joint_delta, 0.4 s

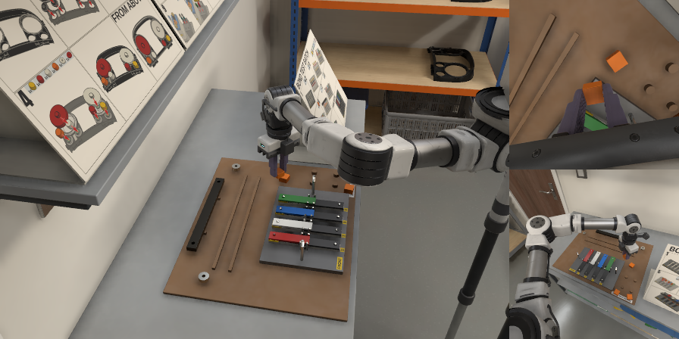R joints -41 101 96 102 80 81 -19, 742 -86 79, 1 0 -100, -65 -76 0, 24. Torso joints 653. Base. Camera 573 1006 915, 17 -78 -60, -98 -20 -2

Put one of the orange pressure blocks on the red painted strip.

R335501475610507508797491 B500500500
